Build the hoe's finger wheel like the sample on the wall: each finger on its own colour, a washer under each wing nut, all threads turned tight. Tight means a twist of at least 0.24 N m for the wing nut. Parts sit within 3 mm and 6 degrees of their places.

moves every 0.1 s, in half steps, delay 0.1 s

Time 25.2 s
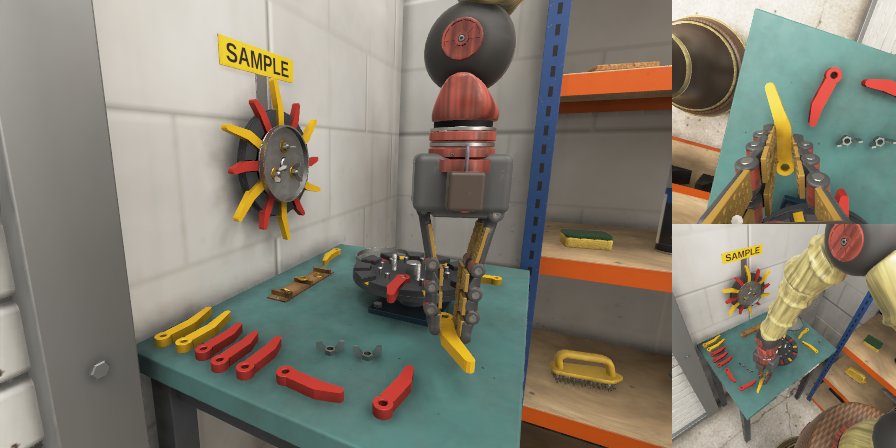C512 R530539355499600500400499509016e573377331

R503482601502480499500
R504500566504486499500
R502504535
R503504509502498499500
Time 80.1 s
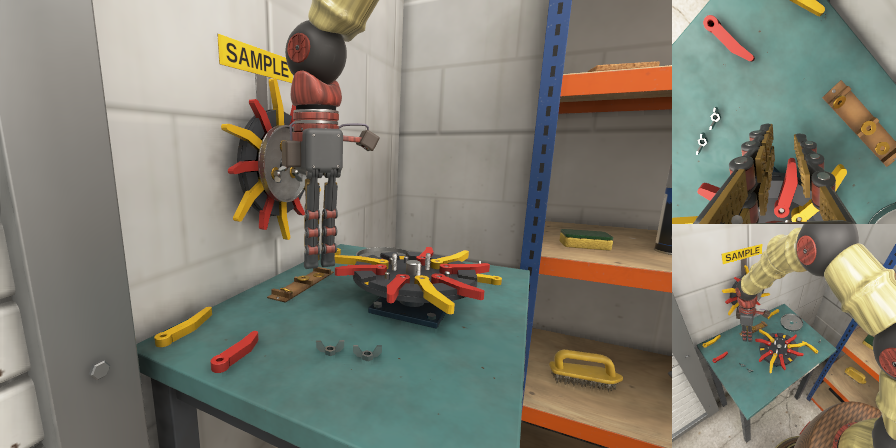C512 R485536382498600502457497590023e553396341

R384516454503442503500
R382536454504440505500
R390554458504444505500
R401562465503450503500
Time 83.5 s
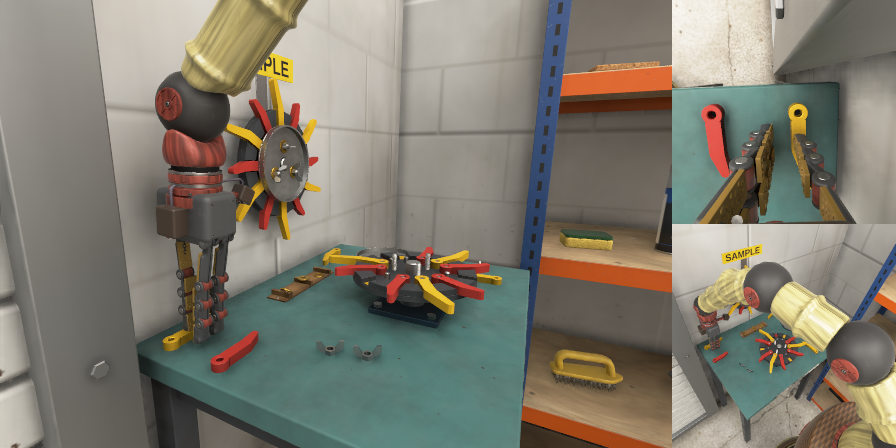C512 R453555365492600504413491548023e534419333

hold
hold
R508498497
R508486497
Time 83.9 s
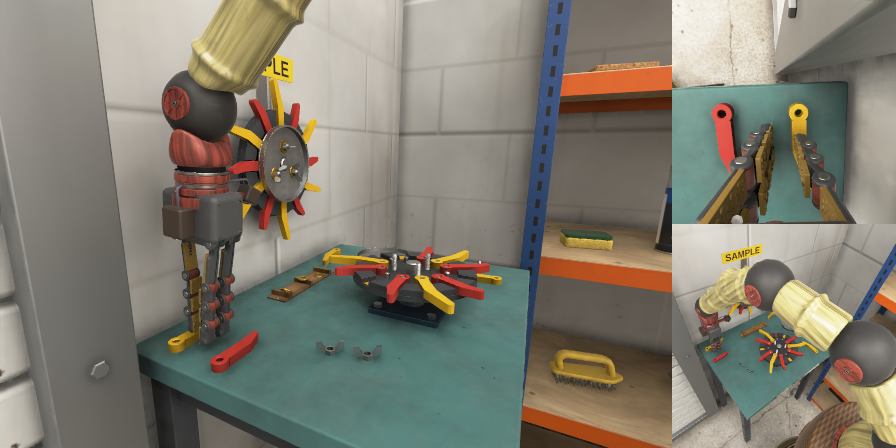C512 R454555365492600504413492548023e535418333

R501476502499500496500
R488472508497500492500
R482480510495500491500
R484490510495500493500
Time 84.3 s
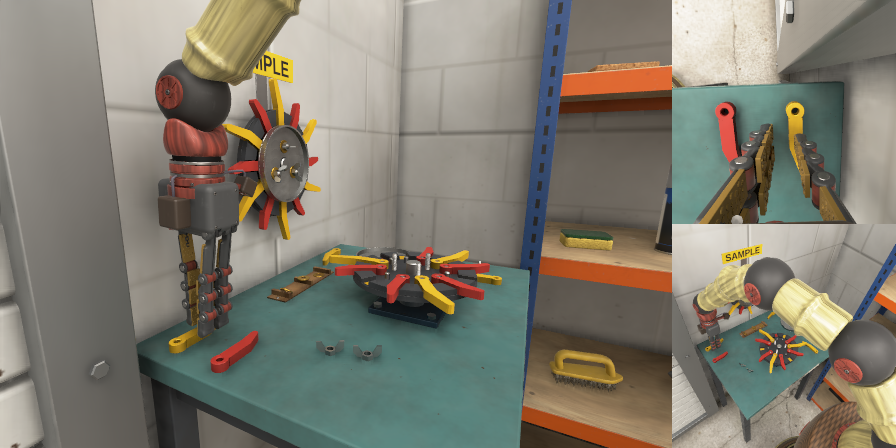C512 R453551365496600503412495548023e533419334

R492496507496500495500
R499496503
hold
hold
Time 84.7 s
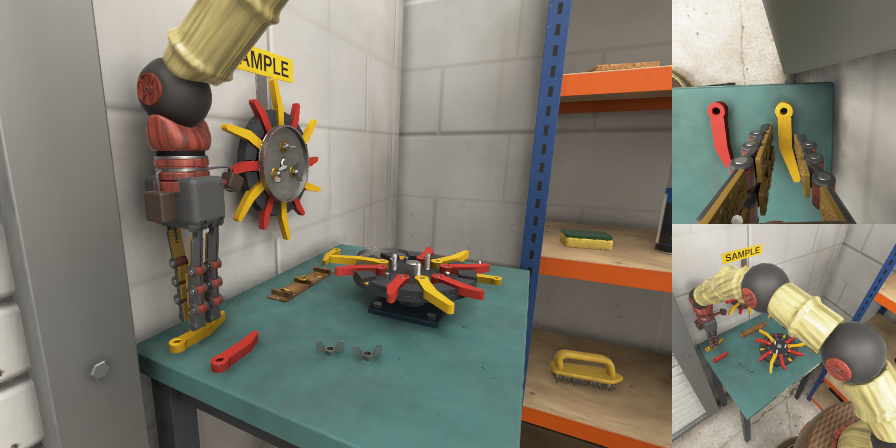C512 R450551366500600500412500548023e532422335

hold
R500502500
R500508500
R501516502
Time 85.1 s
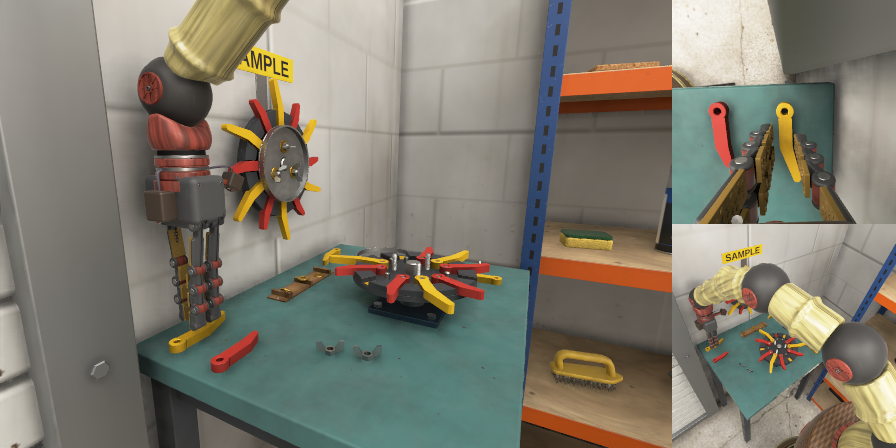C512 R450551366499600500412499548023e532423335

R501520502
R503516501
R502510499500500500488
hold
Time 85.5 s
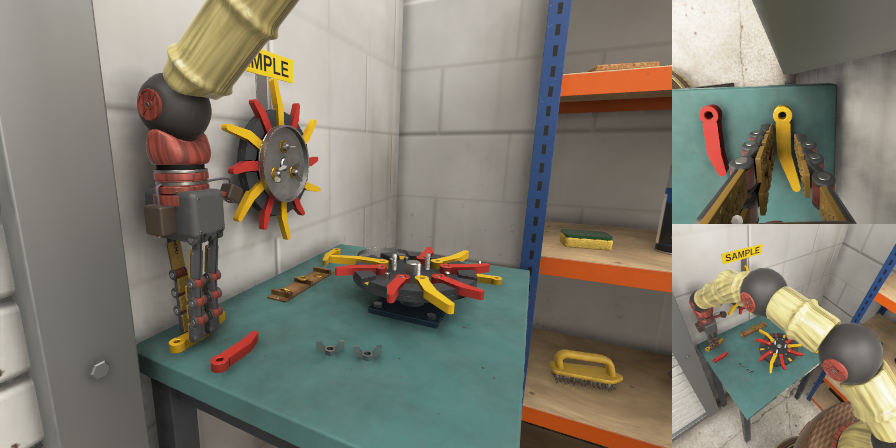C512 R450556366499600500412499548023e531426335

R504498501
hold
hold
hold
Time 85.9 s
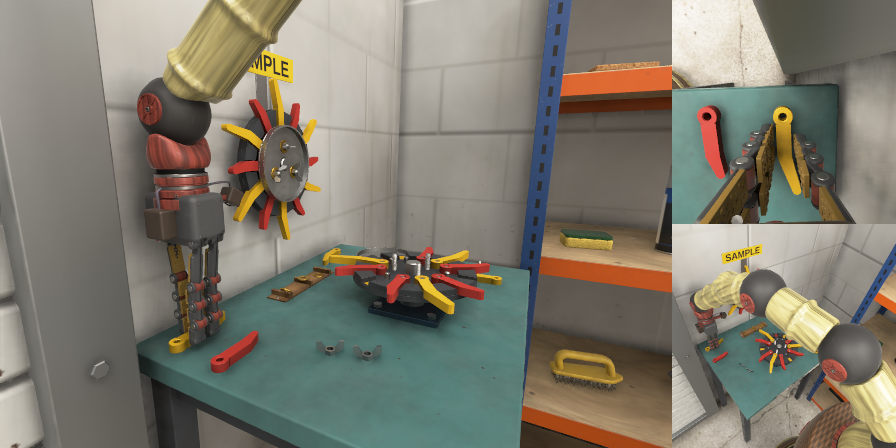C512 R450556366500600500412499548016e531426335

hold
hold
R504494499501500502494
R509486497
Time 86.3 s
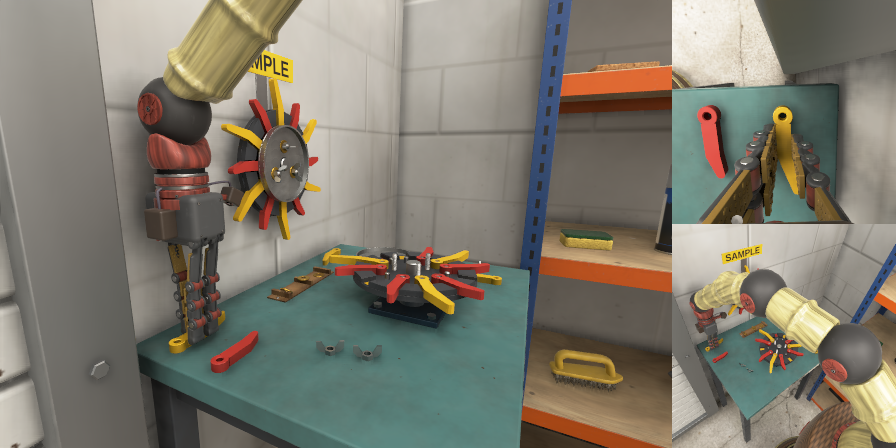C512 R450556366499600500412499548015e531426335

R518474492
R542448481500502500500
R569426472499506498500
R599414474499516498500
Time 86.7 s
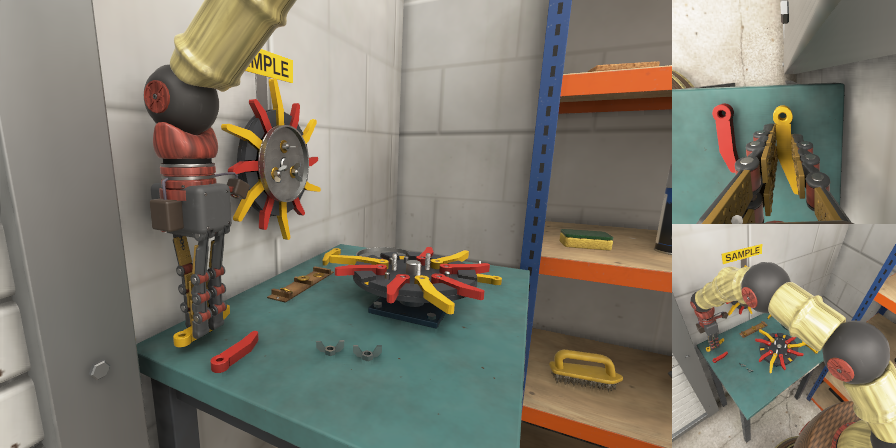C512 R458547363498600501413498550015e537412332

R622420481499530498500
R639442498499546498500
R648468512497558497500
R651488519497564497500
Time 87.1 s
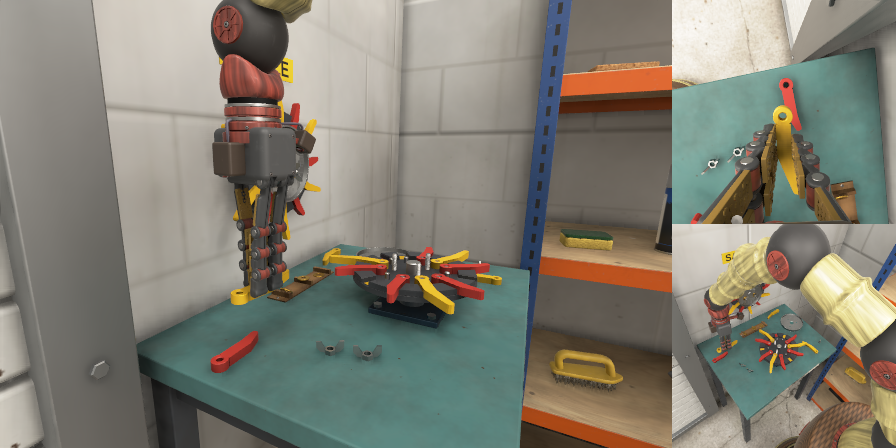C512 R482535361498600501428498569015e554390331

R651496521499566498500
R653498521499568498500
R653498519499568498500
R650498522499568496500
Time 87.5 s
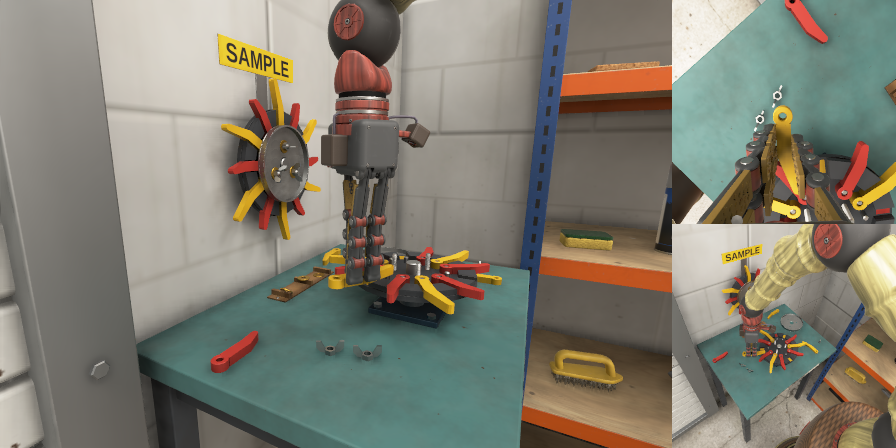C512 R518535365498600501475499597015e570380333

R641498527499568496500
R618498540499568498500
R590500551501566497500
R562502557501558497500
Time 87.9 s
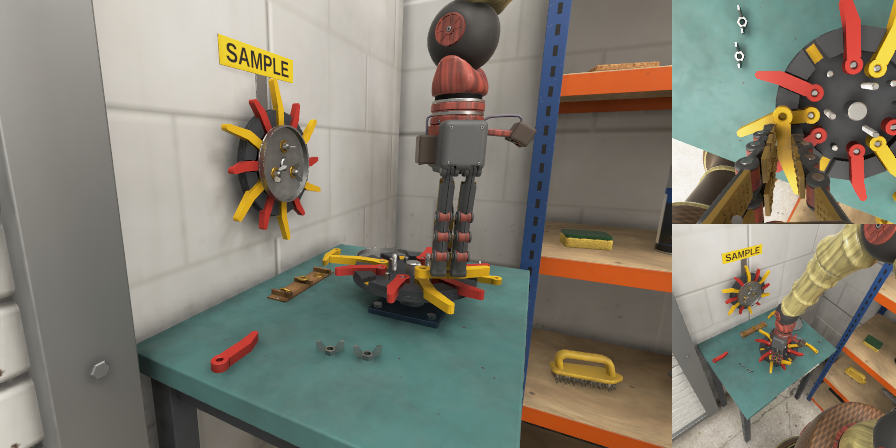C512 R541535372498600500518500598015e583376338

R539504552501548497500
R523508536501532497500
R513512519501518497500
hold
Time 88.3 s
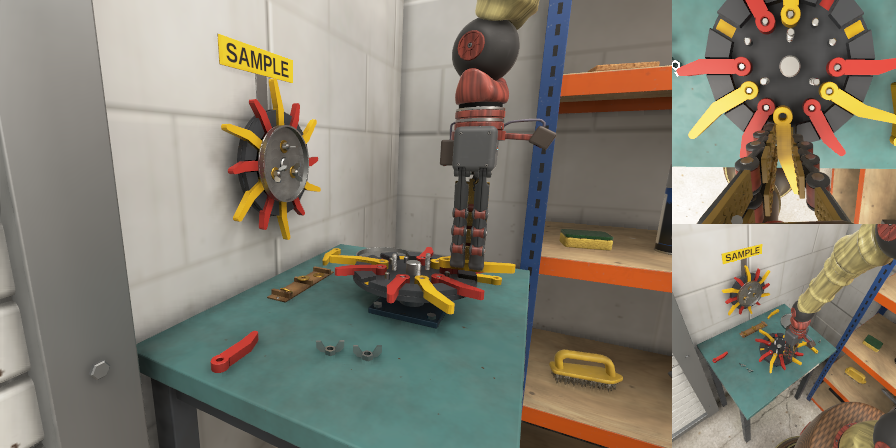C512 R548537381500600500546500589015e585378344

R502500499
R501496497501500502500
hold
hold
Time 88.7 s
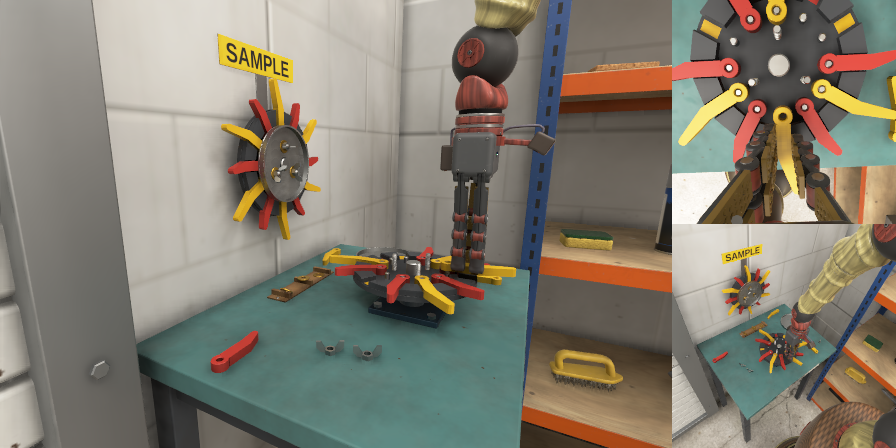C512 R549538382499600501548500588015e585378344

hold
hold
R499496498
R499496496
hold
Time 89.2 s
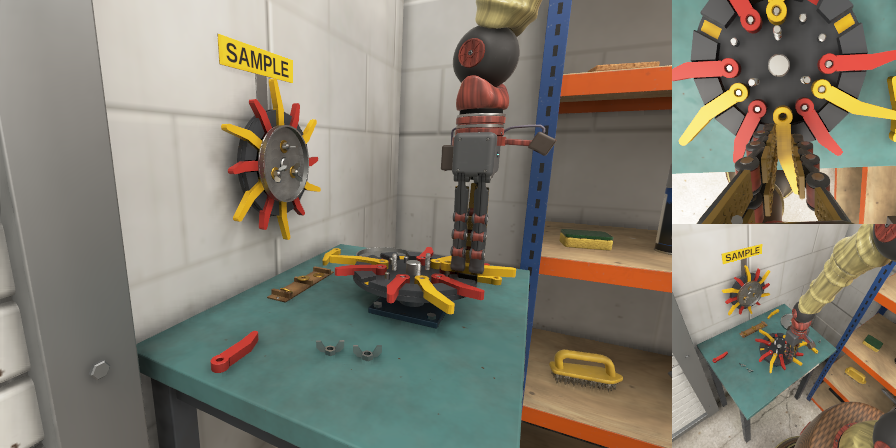C512 R548538382499600501548500588015e584378344

hold
hold
R501500497
R501504497
R504506499
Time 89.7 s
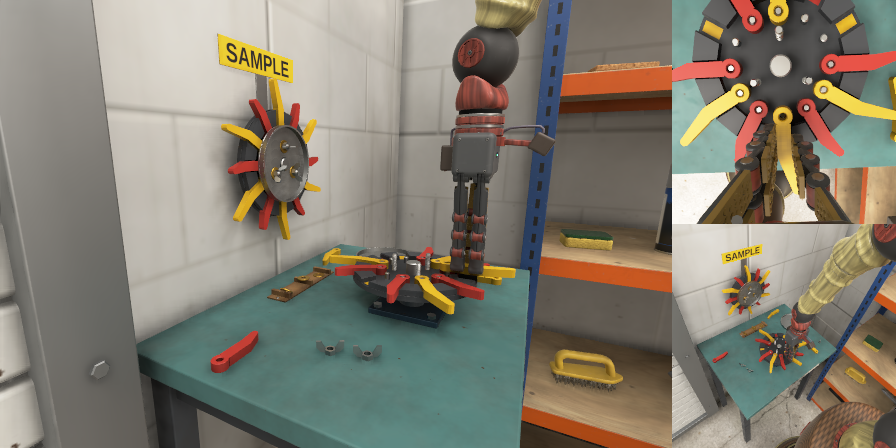C512 R548538381499600501548500588015e584378344

R502504499
R502502499
R501502497
R499506498
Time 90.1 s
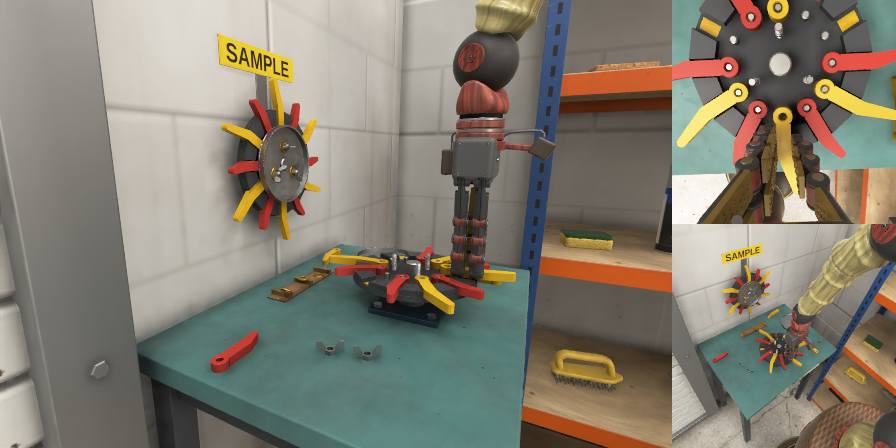C512 R549540381499600501548500588015e584379345

R500506500
hold
hold
hold
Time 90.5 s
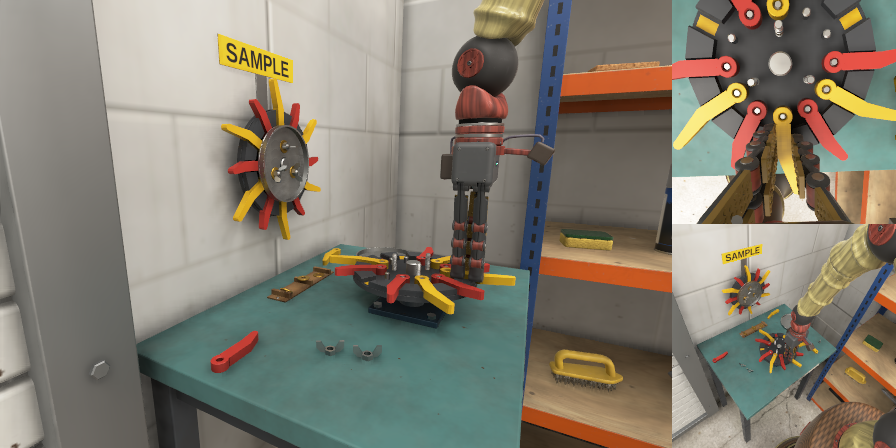C512 R549541381499600501548500588015e583380345

R502496499500500500510
R502496499500500500507
hold
hold
R501498497
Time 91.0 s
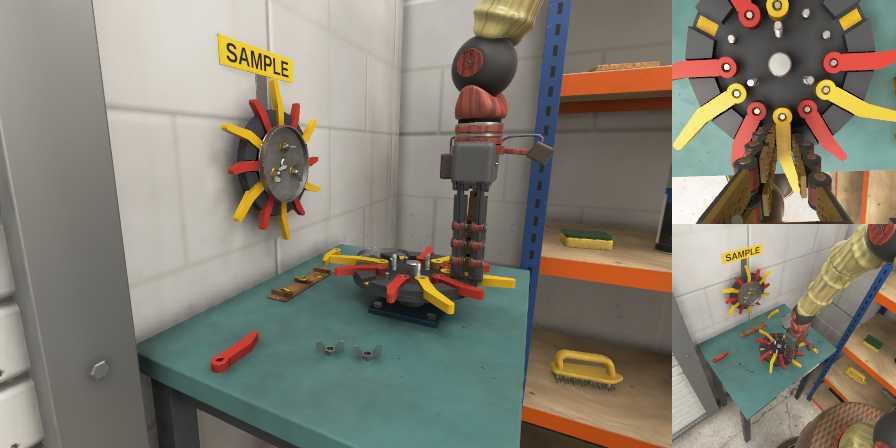C512 R548541382499600500548500588023e583380345

hold
R501490497
R503478501
R510470516
